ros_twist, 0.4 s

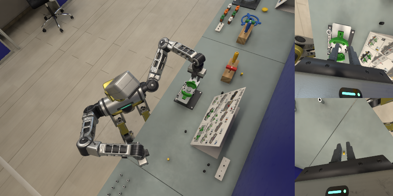R 463 -31 177, 0 0 -100, -100 9 0, 16. L 139 518 197, 0 0 -100, 86 50 0, 30. Base. Camera 719 45 1316, -47 9 -88, 41 90 -13

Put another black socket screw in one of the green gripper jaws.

right_twist: {linear: {x: -0.001, y: -0.004, z: 0.000}, angular: {x: 0.00, y: 0.00, z: 0.00}}
right_gripper: {position: 0.016}
left_twist: {linear: {x: 0.003, y: -0.001, z: 0.000}, angular: {x: 0.00, y: 0.00, z: 0.00}}
left_gripper: {position: 0.030}
cmd_vel: {linear: {x: 0.000, y: 0.000}, angular: {z: -0.418}}
